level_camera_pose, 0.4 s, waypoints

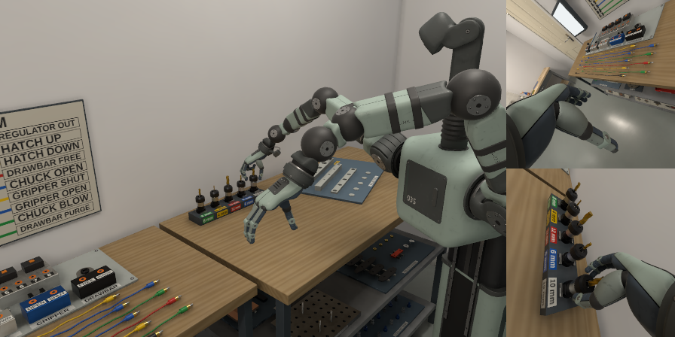R -16 627 1588, 0 100 -1, -100 0 2, 41, tips 12 12 104, 20 66 105, 5 66 105, -8 34 55. L 27 423 775, 0 100 0, 95 0 33, 81, tips 13 10 103, 18 -89 104, 3 -89 105, -11 -90 102. Base. Camera 1579, -1 35 94, 100 3 0
R496657647500600499400500502041t500500500i500500500m500500500r500500500 L507606444500600500595500533081t500500500i500500500m500500500r500500500 B500500500

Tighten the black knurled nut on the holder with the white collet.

R496658648500600499414499450031t500505500i500495500m501496500r500500499
